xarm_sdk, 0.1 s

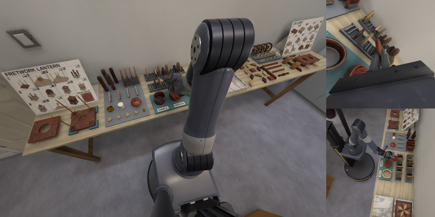R 566 -22 963, 88 6 -47, 46 -30 84, 8. Base. Head -12 57. Camera 9 139 1486, 53 -11 -84, -20 -98 0
arm.set_servo_cartesian([565.7, -21.9, 962.6, 119.1, -17.0, 84.9])
arm.set_gripper_position(61)
base.move(0.0, 0.0, 0.0)
head.move(-11.6, 57.3)

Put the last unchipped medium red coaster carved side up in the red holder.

arm.set_servo_cartesian([534.7, -39.5, 956.4, 114.7, -10.8, 89.6])
arm.set_gripper_position(0)
base.move(0.2, 0.0, 0.0)
